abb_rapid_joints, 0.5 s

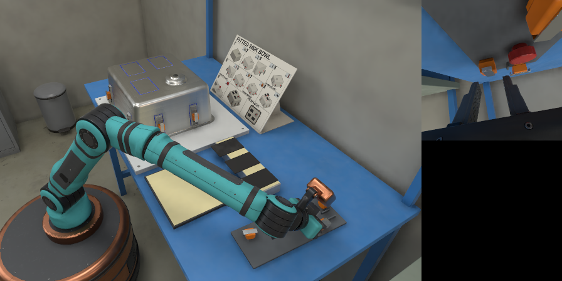R joints 73 33 70 57 55 -82, 509 -920 35, 80 -23 -56, 28 96 0, 35. Base. Camera -126 -1105 794, 55 56 -63, 71 -70 0
MoveAbsJ [72.7,32.9,70.0,57.4,55.1,-82.1], vmax, fine, tool0;
g_MoveTo 34.6;
Set_base [0.0,0.0,0.0];

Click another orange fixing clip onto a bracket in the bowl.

MoveAbsJ [72.5,33.5,70.3,58.0,54.3,-83.0], vmax, fine, tool0;
Set_base [0.1,0.1,0.0];
